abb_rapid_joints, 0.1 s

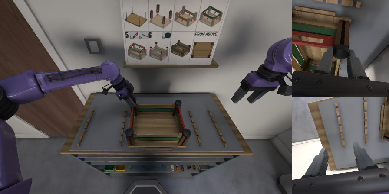R joints 147 78 55 102 -22 -138 77, 432 -428 253, 0 0 -100, 2 100 0, 59. L joints 118 35 62 95 -30 -73 -28, 518 64 147, -3 -39 -92, 100 -7 0, 34. Torso joints 756. Base. Camera 131 -2 592, 69 -1 -72, -1 -100 0
T_ROB_R: MoveAbsJ [146.5,78.2,55.0,102.1,-22.3,-138.5,77.0], vmax, fine, tool0;
T_ROB_R: g_MoveTo 59.3;
T_ROB_L: MoveAbsJ [117.8,34.7,62.3,94.7,-30.3,-72.6,-27.6], vmax, fine, tool0;
T_ROB_L: g_MoveTo 34.4;
Set_torso [755.8];
Set_base [0.0,0.0,0.0];

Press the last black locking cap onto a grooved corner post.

T_ROB_R: MoveAbsJ [146.5,78.2,55.0,102.1,-22.4,-138.4,76.9], vmax, fine, tool0;
T_ROB_L: MoveAbsJ [118.0,34.7,62.4,94.6,-29.9,-73.1,-27.6], vmax, fine, tool0;
T_ROB_L: g_MoveTo 49.4;
Set_base [0.1,0.0,0.0];
